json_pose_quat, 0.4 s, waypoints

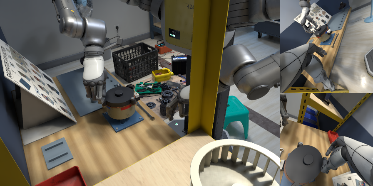R 589 15 110, 0 -1 -100, 72 69 0, 7, tips 17 34 122, 18 68 124, 7 47 80, -11 44 71. L 429 265 67, 0 0 -100, -56 83 0, 104, tips 9 10 133, 26 -112 134, 7 -112 135, -11 -43 71. Base. Camera 901 583 553, -53 -63 -56, -72 69 -8
{"right": {"position": [0.589, 0.015, 0.110], "rotation": [0.003, 0.392, 0.920, -0.002], "gripper": 0.007, "thumb": [0.017, 0.034, 0.122], "index": [0.018, 0.068, 0.124], "middle": [0.007, 0.047, 0.080], "ring": [-0.011, 0.044, 0.071]}, "left": {"position": [0.429, 0.265, 0.067], "rotation": [0.002, 0.295, -0.955, 0.000], "gripper": 0.104, "thumb": [0.009, 0.010, 0.133], "index": [0.026, -0.112, 0.134], "middle": [0.007, -0.112, 0.135], "ring": [-0.011, -0.043, 0.071]}, "base": [0.000, 0.000, 0.000]}

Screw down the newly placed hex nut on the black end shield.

{"right": {"position": [0.590, 0.015, 0.110], "rotation": [-0.001, 0.383, 0.924, 0.000], "ring": [-0.011, 0.043, 0.071]}, "left": {"position": [0.428, 0.265, 0.067], "gripper": 0.103, "thumb": [0.008, 0.010, 0.133], "middle": [0.007, -0.113, 0.135]}}
